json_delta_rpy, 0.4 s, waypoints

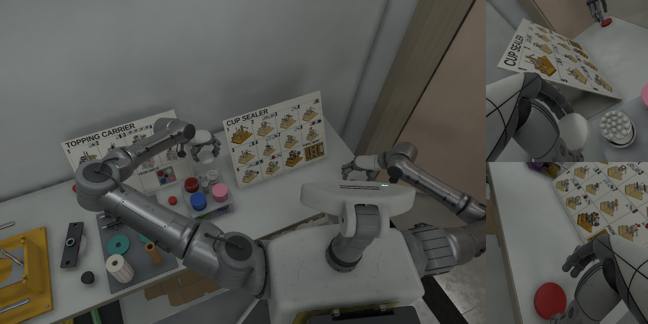R 510 -282 53, 1 1 -100, 49 87 1, 66, tips 12 10 134, 26 92 135, 7 92 135, -10 43 71. L 611 304 156, 1 -3 -100, -39 92 -3, 55, tips 12 -11 134, 26 -81 136, 7 -82 135, -11 -44 68. Base. Camera -190 231 1203, 59 -5 -81, -9 -100 -1

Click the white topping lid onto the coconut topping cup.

{"right": {"position": {"x": 0.2, "y": -0.5, "z": -0.1}, "thumb": {"thumb_x": -0.4, "thumb_y": -0.3, "thumb_z": 0.0}, "index": {"index_x": 0.0, "index_y": -0.7, "index_z": 0.0}, "middle": {"middle_x": 0.0, "middle_y": -0.6, "middle_z": 0.0}, "ring": {"ring_x": 0.0, "ring_y": 0.1, "ring_z": -0.3}}, "left": {"position": {"x": -59.3, "y": -15.7, "z": 25.9}, "rotation": {"roll": 0.6, "pitch": 0.2, "yaw": -7.9}, "grip": 0.38, "thumb": {"thumb_x": -0.1, "thumb_y": -4.5, "thumb_z": 0.0}, "index": {"index_x": -0.2, "index_y": 1.0, "index_z": -0.1}, "middle": {"middle_x": -0.1, "middle_y": 2.6, "middle_z": -0.5}, "ring": {"ring_x": 0.0, "ring_y": 0.0, "ring_z": 0.7}}, "base": {"forward": 0.1, "left": -0.1, "turn_left": 0.0}}
